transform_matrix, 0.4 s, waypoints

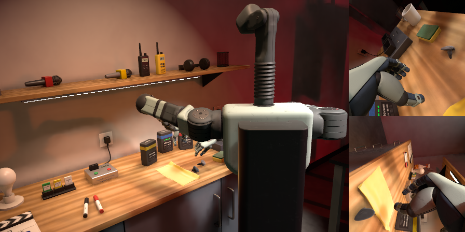R 389 257 980, 23 51 -83, -72 67 21, 13, tips 13 22 105, 13 57 105, 5 37 62, -8 34 55. L 555 378 979, 0 0 -100, -73 68 0, 56, tips 13 -5 104, 18 -74 105, 3 -73 106, -11 -74 102. Camera -874 138 1514, 95 18 -25, 17 -98 -6
right matrix: -0.657 -0.717 0.234 0.389 -0.546 0.666 0.509 0.257 -0.521 0.207 -0.828 0.980; gripper: 0.013; thumb: 0.013 0.022 0.105; index: 0.013 0.057 0.105; middle: 0.005 0.037 0.062; ring: -0.008 0.034 0.055
left matrix: -0.680 -0.734 0.001 0.555 -0.734 0.680 -0.003 0.378 0.001 -0.003 -1.000 0.979; gripper: 0.056; thumb: 0.013 -0.005 0.104; index: 0.018 -0.074 0.105; middle: 0.003 -0.073 0.106; ring: -0.011 -0.074 0.102

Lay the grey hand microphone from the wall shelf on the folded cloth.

right matrix: -0.657 -0.717 0.233 0.389 -0.545 0.666 0.510 0.258 -0.521 0.208 -0.828 1.019; thumb: 0.013 0.021 0.105; ring: -0.008 0.034 0.056
left matrix: -0.679 -0.734 0.001 0.556 -0.734 0.679 -0.002 0.378 0.001 -0.002 -1.000 1.018; thumb: 0.013 -0.006 0.104; middle: 0.003 -0.074 0.106
